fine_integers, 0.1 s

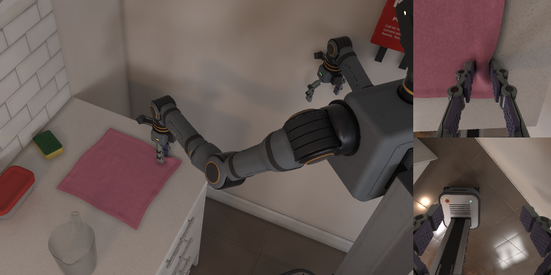R 532 -217 1015, 0 0 -100, 0 -100 0, 106. L 522 398 932, 0 1 -100, 66 -75 -1, 24. Camera -420 700 2177, 59 -29 -76, -37 -93 7
53209,-21667,101476,31409,3,-40,10593,52194,39793,93189,-29340,-11015,-14,2418

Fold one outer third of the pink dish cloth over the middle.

53181,-21622,101506,31404,-1,-17,10597,51861,40097,93558,-31254,-11580,-1328,2122
